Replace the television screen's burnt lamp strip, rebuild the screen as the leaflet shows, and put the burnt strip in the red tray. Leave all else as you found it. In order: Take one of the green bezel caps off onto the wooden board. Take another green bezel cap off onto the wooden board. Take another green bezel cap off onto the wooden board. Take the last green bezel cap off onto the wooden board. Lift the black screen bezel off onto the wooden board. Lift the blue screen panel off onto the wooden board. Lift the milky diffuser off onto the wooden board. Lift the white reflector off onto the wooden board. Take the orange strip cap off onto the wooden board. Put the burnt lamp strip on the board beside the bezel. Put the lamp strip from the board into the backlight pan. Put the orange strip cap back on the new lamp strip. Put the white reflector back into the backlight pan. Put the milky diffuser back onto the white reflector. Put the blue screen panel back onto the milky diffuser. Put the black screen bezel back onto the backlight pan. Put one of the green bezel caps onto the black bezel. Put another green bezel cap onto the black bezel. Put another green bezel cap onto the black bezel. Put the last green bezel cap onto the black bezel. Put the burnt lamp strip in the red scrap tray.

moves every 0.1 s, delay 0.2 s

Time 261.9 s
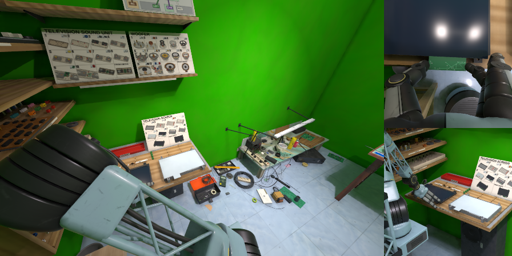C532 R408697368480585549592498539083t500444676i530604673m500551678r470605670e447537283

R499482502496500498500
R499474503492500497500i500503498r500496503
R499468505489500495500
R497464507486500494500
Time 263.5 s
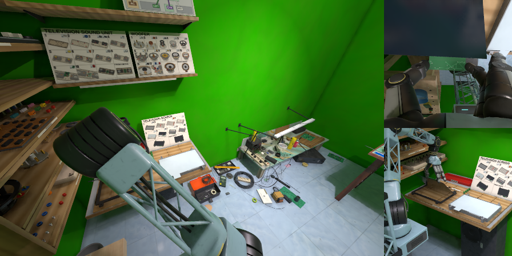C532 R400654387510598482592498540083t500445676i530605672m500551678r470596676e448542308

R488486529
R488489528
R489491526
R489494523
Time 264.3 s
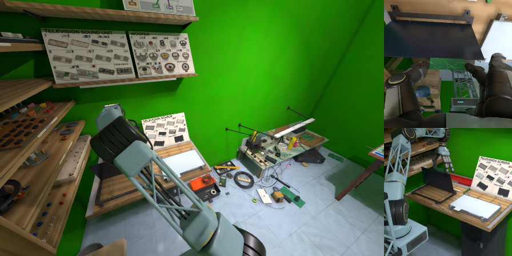C532 R390644409513597477591498541083t500445676i530605672m500551678r470596676e443558329

R497489506
R500484504500501501500
R503478503e503497501
R510475505
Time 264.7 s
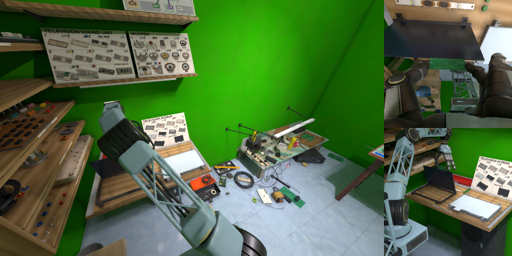C532 R387640414513597477591497541083t500445676i530605672m500551678r470596676e443562334

R518477508
R530481513
R542488517
R548494518
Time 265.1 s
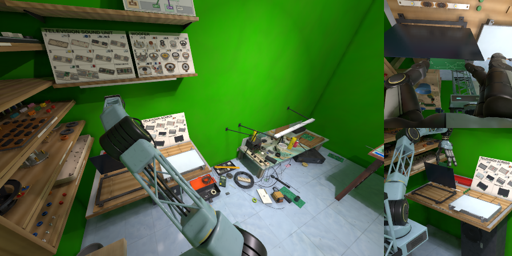C532 R393631417512597477591498540083t500445676i530605672m500551678r470596676e447558335

R550497520
R551498523
R551498524
R552498524e515493510
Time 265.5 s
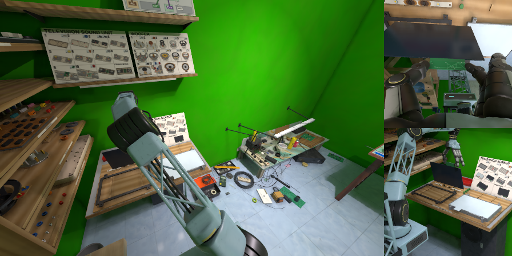C532 R410629424512597477592498540083t500445676i530605672m500551678r470596676e453552336

R553497524
R553498523
R552499523
R551499523
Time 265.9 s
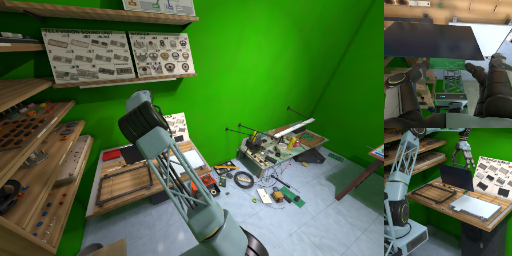C532 R435629435512597477591498540083t500445676i530605672m500551678r470596676e462548342

R551498523
R552498524
R551499523
R547501522
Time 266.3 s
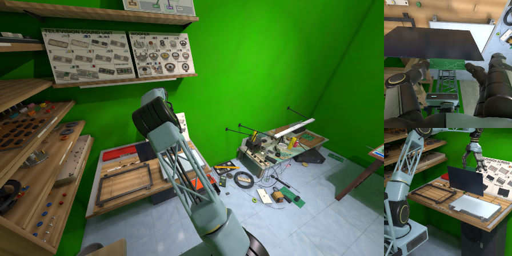C532 R457629445512597477591498540083t500445676i530605672m500551678r470596676e470548349

R542504519e513505515
R535507515
R525510511500499500500
R516509507
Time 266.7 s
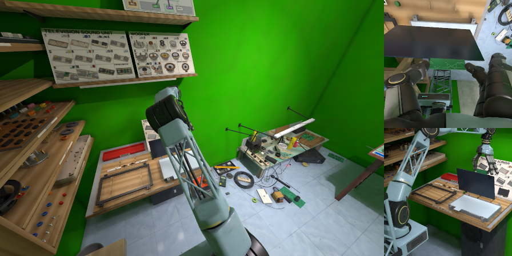C532 R474630453512597477591498540083t500445676i530605672m500551678r470596676e475549355

R509507503
R504504501
hold
hold
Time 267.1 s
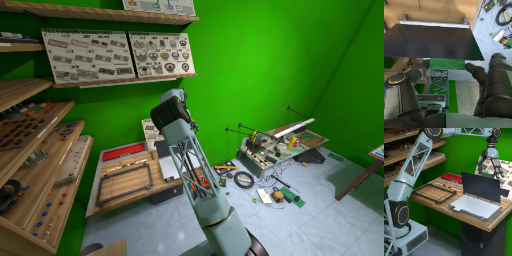C532 R482634457513596477591498541083t500445676i530605672m500551678r470596676e477551358

hold
hold
hold
R500501500500500501500
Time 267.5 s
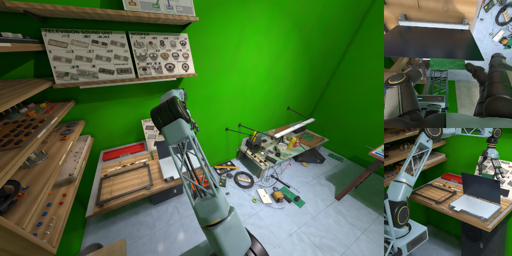C532 R482635457513597477591498541083t500445676i530605672m500551678r470596676e477551358

R501504500
R502508500
R502510498
R503510495
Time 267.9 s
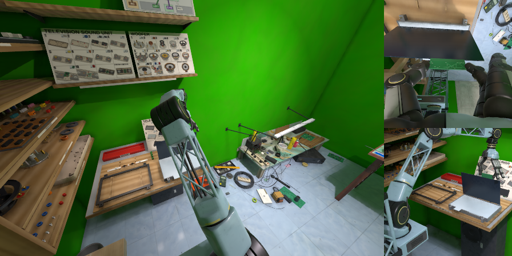C532 R482636457513597477591498541083t500445676i530605672m500551678r470596676e477552358

R504509491
R507506485500500501500
R509504481
R510503478
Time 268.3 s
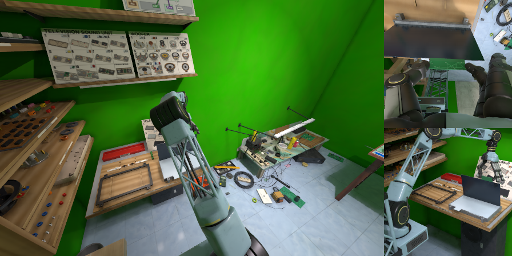C532 R484640455512597477591498541083t500445676i530605672m500551678r470596676e477551357

R511505476
R512507473
R513508471
R513512470
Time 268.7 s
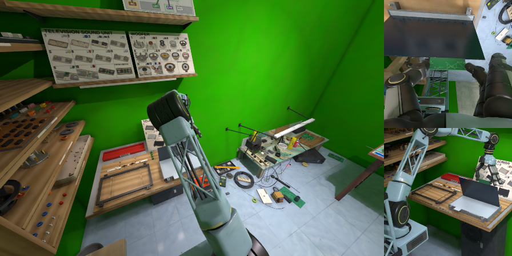C532 R488643446512597477591499541083t500445676i530605672m500551678r470596676e477544351

R513516470500500500500e499487481
R512520470503500501500
R512522471506500503500
R512523473511500505500
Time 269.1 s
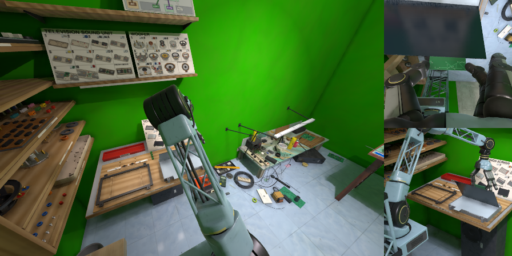C532 R493648434511597478591499541083t500445676i530605672m500551678r470596676e478537342

R512523476514500506500
R511524477517500507500
R510527479518500508500
R509529481518500508500
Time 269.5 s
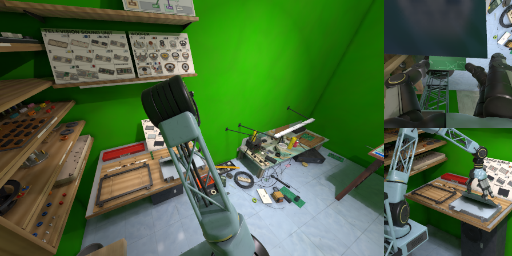C532 R498659423505600492591499541083t500445676i530605672m500551678r470596676e483528331

R508529484517501508500
R505522489513501506500
R504514494509500504500e515496500
R502511496506500503500e510498502
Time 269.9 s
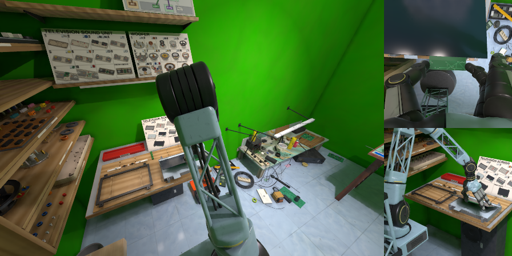C532 R502672415492598520592499540083t500445676i530605672m500551678r470596676e499519324

R501512496505501503500
R502511497506500503500
R502510497506500503500e523498508
R501508497504500502500e519499507
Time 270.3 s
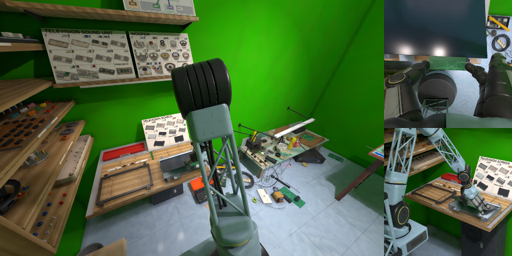C532 R503677413488595530592499540083t500445676i530605672m500551678r470596676e505518326

R500506498503500502500e517500506
R501504499503500502500e517500505
R501504498e515500505
R500504497501500501500e511500505
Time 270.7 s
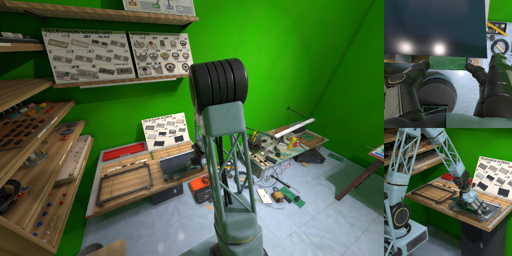C532 R503681412486593535592498540083t500445676i530605672m500551678r470596676e511517328

R499505498502500502500
R500505498503500502500e503502505
R501505499e502502505
R501505498502500501500e498503504
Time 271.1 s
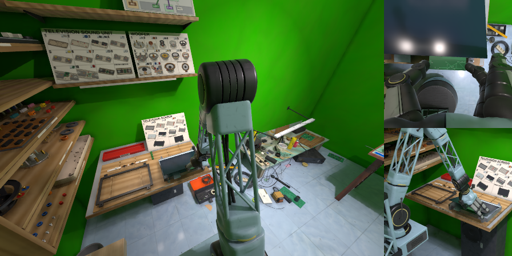C532 R503683412484591538592499540083t500445676i530605672m500551678r470596676e516518331

R500506497502500501500e493503504
R500506497502500501500e488504503
R501504499503500501500e486504503
R501508499504500502500e481507507
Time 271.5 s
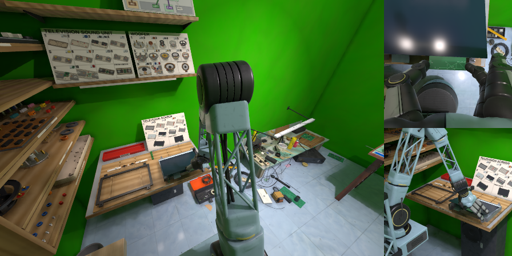C532 R503685411483590541592499540083t500445676i530605672m500551678r470596676e514519332

R500515498506500503500e472513514
R500518498506500503500
R501513500
R502508500
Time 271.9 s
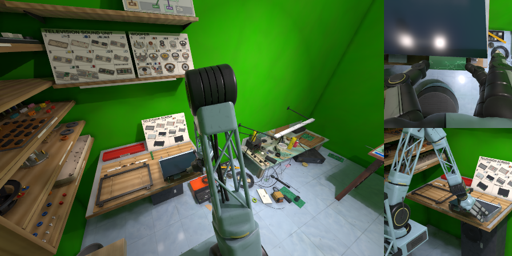C532 R503689411481587546592499540083t500445676i530605672m500551678r470596676e505522335

R502505499
R500503499
hold
hold
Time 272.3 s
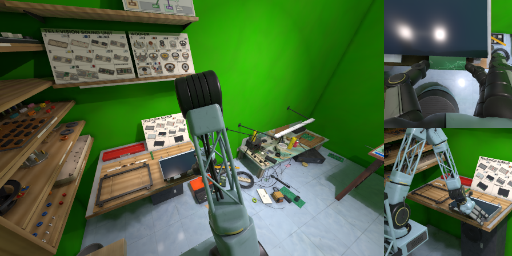C532 R504693411480585549592499540083t500445676i530605672m500551678r470596676e500526340

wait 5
R500501500500500499500t500515499i500501499m500476497
Rt500501500i500501500m500499500
Rt500499500i500501500m500501500
hold
